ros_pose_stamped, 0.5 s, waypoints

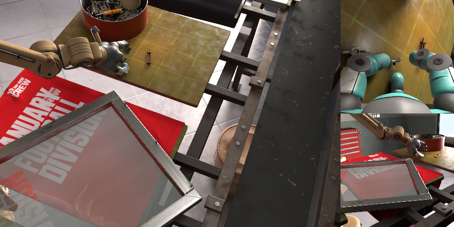R 802 48 24, 68 30 -67, 66 -66 37, 35, tips 0 -24 118, 28 16 120, -23 14 115. Camera 542 -850 1001, 27 52 -81, 92 -39 6
pose: {position: {x: 0.8017, y: 0.0477, z: 0.0244}, orientation: {x: 0.815, y: 0.414, z: 0.405, w: 0.020}}
gripper: {position: 0.0346}
thumb: {thumb_x: 0.0000, thumb_y: -0.0240, thumb_z: 0.1178}
index: {index_x: 0.0277, index_y: 0.0160, index_z: 0.1196}
middle: {middle_x: -0.0235, middle_y: 0.0136, middle_z: 0.1147}

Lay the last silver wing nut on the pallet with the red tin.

pose: {position: {x: 0.8018, y: 0.0475, z: 0.0238}, orientation: {x: 0.815, y: 0.414, z: 0.405, w: 0.019}}
gripper: {position: 0.0838}
thumb: {thumb_x: 0.0000, thumb_y: -0.0515, thumb_z: 0.1182}
index: {index_x: 0.0435, index_y: 0.0254, index_z: 0.1196}
middle: {middle_x: -0.0495, middle_y: 0.0286, middle_z: 0.1190}
